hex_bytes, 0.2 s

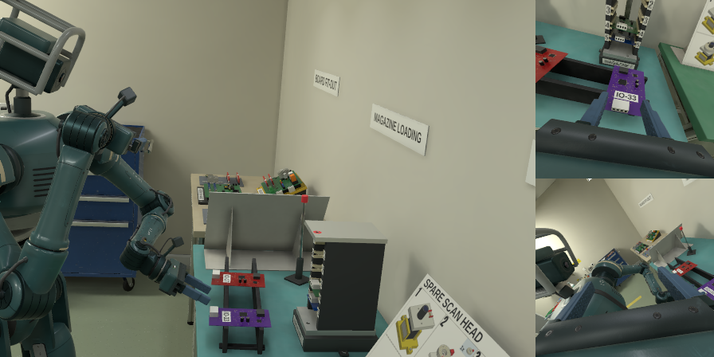R -294 211 1218, 1 12 99, 91 42 -6, 110. L -112 671 1459, 88 47 6, 7 -1 -100, 57. Base. Camera 798, 2 23 97, 100 -8 0

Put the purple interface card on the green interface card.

8008008008008008000007897F38F981C8047F18B6800800800
